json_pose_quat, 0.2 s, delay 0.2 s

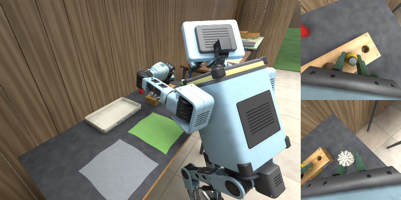R 603 -243 169, 57 -4 -82, -9 -100 -2, 23. L 637 2 83, 45 -14 -88, -28 -96 1, 33. Base. Camera -367 672 646, 76 -40 -51, -48 -88 -3
{"right": {"position": [0.603, -0.243, 0.169], "rotation": [0.005, 0.953, -0.044, 0.299], "gripper": 0.023}, "left": {"position": [0.637, 0.002, 0.083], "rotation": [0.037, 0.961, -0.136, 0.237], "gripper": 0.033}, "base": [0.000, 0.000, 0.000]}

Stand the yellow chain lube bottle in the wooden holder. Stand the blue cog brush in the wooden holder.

{"right": {"gripper": 0.014}, "left": {"position": [0.637, 0.002, 0.080], "gripper": 0.046}}
